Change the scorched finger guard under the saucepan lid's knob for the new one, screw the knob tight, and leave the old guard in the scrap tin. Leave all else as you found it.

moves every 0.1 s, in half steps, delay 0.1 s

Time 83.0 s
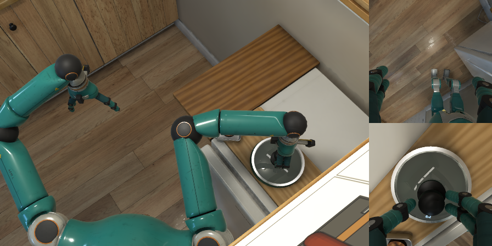C564 R558802364500600500500500400045t500468645i512531646m488531646e484752365 L406771399500600500599500490126t500575645i512426647m488426647e347747368

R499500498500384500500e496472491
R499496498500382500500e495468489
R500498500500382500500e497468488
R500502500500382500500e499470487
R502500499500382500500e501466487
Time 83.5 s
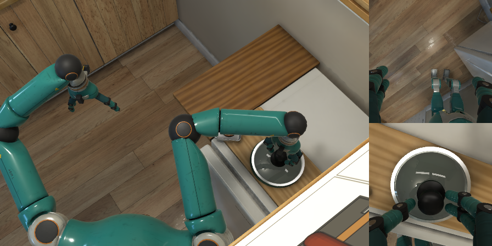C564 R558802363500600500589500454046t500468646i512531647m488531646e483744362 L406772399500600500599500490126t500575645i512426647m488426647e347747368

R501498497500382500500e501464487
R499498498500382500500e502464484
R499502498500382500500e504464483
R500502500500382500500e505464482
R502498499500384500500e507460480
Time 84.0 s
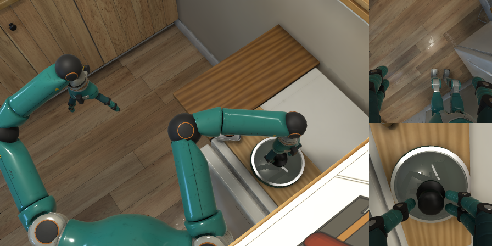C564 R558802363500600500582500558046t500468646i512531647m488531646e484735358 L406772399500600500599500490126t500575645i512426647m488426647e347747368

R502500499500382500500e510460478
R502500499500382500500e509466481
R501500502500384500500e504482489
R501500502500386500500e501494497
R501498502500388500500e501496497
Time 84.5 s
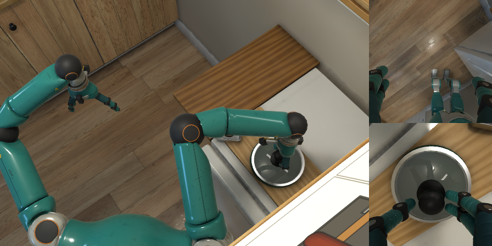C564 R558802363500600500488500599046t500468646i512531647m488531646e486726354 L406772399500600500599500490126t500575645i512426647m488426647e347747368

R501500502500388500500e498502501
R500500500500386500500e502492495
R502500499500386500500t500503500i500497500m500498501e510474483
R502500499500422500500t500511500i500489500m500490501e510474483
R500500500500468500500t500506499i500495499m500496500
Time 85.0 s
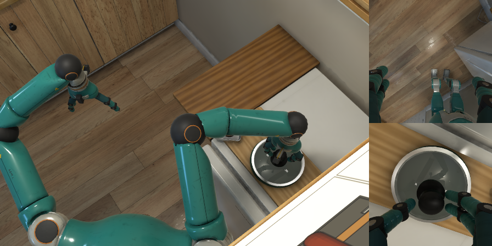C564 R558802364500600500408500539045t500468646i512531647m488530646e487723352 L406772399500600500599500490126t500575645i512426647m488426647e347747368

Rt500502500i500498500
Rt500505499i500495499m500495499
Rt500516495i500487497m500487497
Rt500526490i500480494m500479494
Rt500528488i500478492m500477492
Rt500528488i500478492
Rt500527488
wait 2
R499502498500548500500e486534523
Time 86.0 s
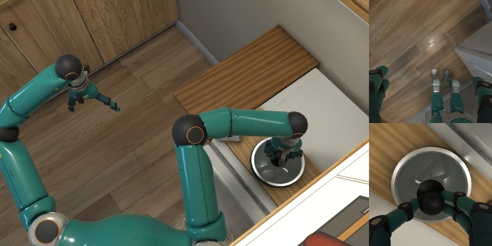C564 R558802364500600500404500526031t500476645i512524647m488524647e488722351 L406772399500600500599500490126t500575645i512426647m488426647e347747368

R499504498500596500500e477560538
R500506500499616498500e482560534
R500506500500618500500e489548524
R500506500500618500500e492544521
R500508500500618500500e493542520
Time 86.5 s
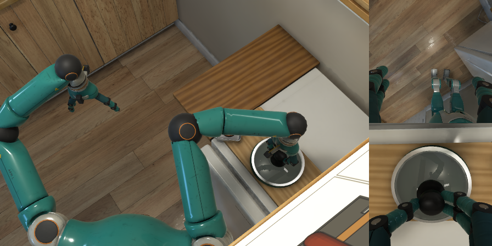C564 R558802363500600500449500586030t500476645i512524646m488524647e484733358 L406772399500600500599500490126t500575645i512426647m488426647e347747368

R498508501500620500500e495540518
R499506503500620500500e498538516
R501506502501620502500e498538516
R501506502501618502500e499536513
R501506502500618500500e500530511
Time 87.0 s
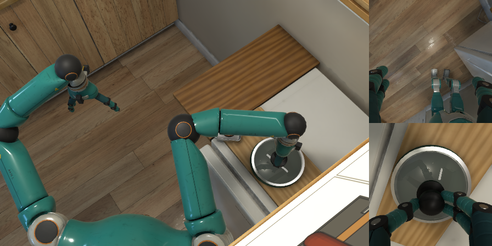C564 R558802363500600501553499585030t500476645i512524646m488524646e483743362 L406772399500600500599500490126t500575645i512426647m488426647e347747368

R501506502500618500500e499520507
R501506502500620500500e501518506
R501506502500620500500e503524507
R501506502501618502500
R501506502501618502500
